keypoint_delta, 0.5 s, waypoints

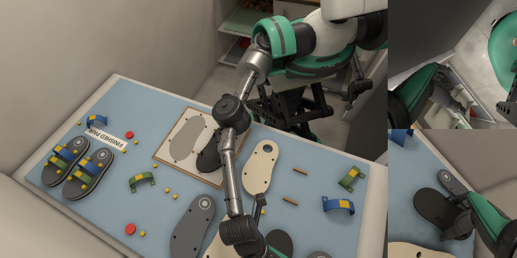R 125 725 52, -6 99 -11, 88 1 -48, 95, tips 15 -8 124, 24 102 126, 6 102 126, -10 40 66, -21 39 60. L 663 993 872, -37 61 70, -82 -57 7, 96, tips 15 12 123, 21 -106 124, 4 -106 125, -13 -107 122, -28 -104 102. Base. Camera 1596, -8 81 58, 99 10 0

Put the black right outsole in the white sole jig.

R500500500508500495492500504t500503500i500494500m500493500r500500499l500500500 L500500500 B500500500
